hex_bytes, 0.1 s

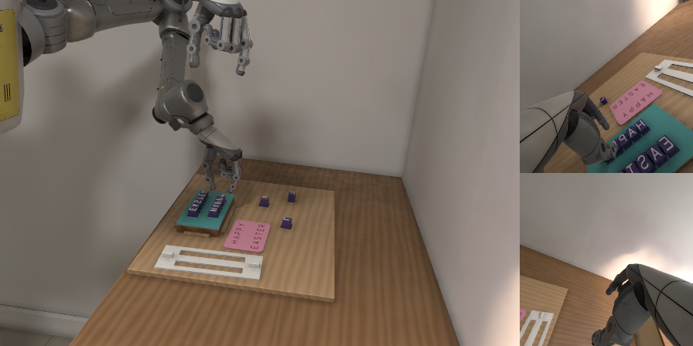R -58 143 953, 0 100 0, 89 0 -45, 46, tips 11 7 134, 16 93 136, 6 47 80, -11 44 72. L -53 498 1296, 0 100 0, -98 0 21, 14, tips 15 -29 134, 16 -72 135, 7 -47 80, -11 -44 72. Base. Camera 1431, 3 33 94, 100 -9 0

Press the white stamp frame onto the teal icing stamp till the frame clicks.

81277D89A8027F78AEAC78058218008007D680080080080080080080084E7C37DF7FF7FE8BEDCD800800800800800800800800800800800800800800800
